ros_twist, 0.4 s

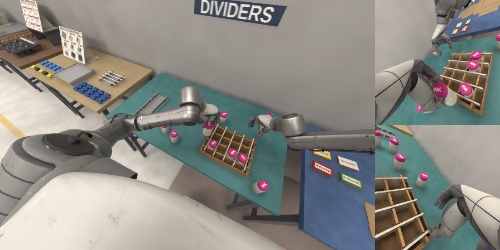R 645 -155 136, -1 1 -100, 88 48 0, 56, tips 13 14 134, 26 87 136, 7 87 135, -10 43 71. L 529 87 207, 0 1 -100, -74 68 0, 38, tips 14 -23 134, 26 -77 135, 6 -78 135, -11 -45 61. Base. Camera 124 29 735, 54 24 -81, 41 -91 0

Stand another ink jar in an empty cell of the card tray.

right_twist: {linear: {x: 0.221, y: -0.101, z: -0.015}, angular: {x: -0.01, y: 0.01, z: -0.26}}
right_gripper: {position: 0.056}
right_thumb: {thumb_x: 0.000, thumb_y: 0.000, thumb_z: 0.000}
right_index: {index_x: 0.000, index_y: 0.000, index_z: 0.000}
right_middle: {middle_x: 0.000, middle_y: 0.000, middle_z: 0.000}
right_ring: {ring_x: 0.000, ring_y: 0.000, ring_z: 0.000}
left_twist: {linear: {x: -0.062, y: -0.201, z: -0.011}, angular: {x: 0.00, y: 0.00, z: 0.00}}
left_gripper: {position: 0.023}
left_thumb: {thumb_x: 0.000, thumb_y: 0.000, thumb_z: 0.000}
left_index: {index_x: 0.000, index_y: 0.000, index_z: 0.000}
left_middle: {middle_x: 0.000, middle_y: 0.000, middle_z: 0.000}
left_ring: {ring_x: 0.001, ring_y: -0.005, ring_z: -0.002}
cmd_vel: {linear: {x: 0.000, y: 0.000}, angular: {z: 0.000}}
